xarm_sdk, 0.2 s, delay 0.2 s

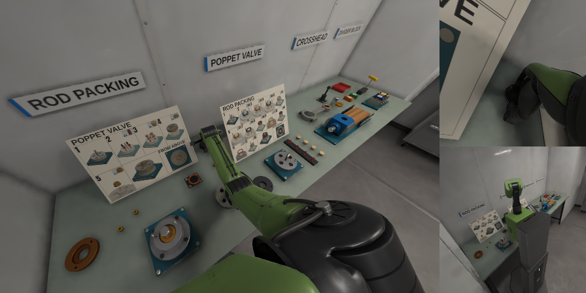R 671 -193 -4, 1 0 -100, 100 -10 1, 27, tips 16 18 107, 16 77 107, 6 44 69, -10 40 61. Base. Head -26 49. Camera 120 -34 641, 59 -29 -75, -44 -90 0
arm.set_servo_cartesian([670.8, -193.3, -4.0, 179.6, 0.0, 84.4])
arm.set_gripper_position(243)
arm.move_thumb(16.3, 18.1, 106.5)
arm.move_index(16.0, 77.3, 107.3)
arm.move_middle(6.1, 43.9, 68.9)
arm.move_ring(-9.9, 40.3, 60.8)
base.move(0.0, 0.0, 0.0)
head.move(-25.9, 48.7)

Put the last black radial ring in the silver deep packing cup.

arm.set_servo_cartesian([665.1, -194.4, 15.5, 179.9, 0.0, 83.9])
arm.set_gripper_position(113)
arm.move_thumb(17.2, 36.7, 101.5)
arm.move_index(19.0, 57.3, 100.3)
arm.move_middle(6.1, 43.9, 64.0)
arm.move_ring(-9.9, 41.3, 57.1)
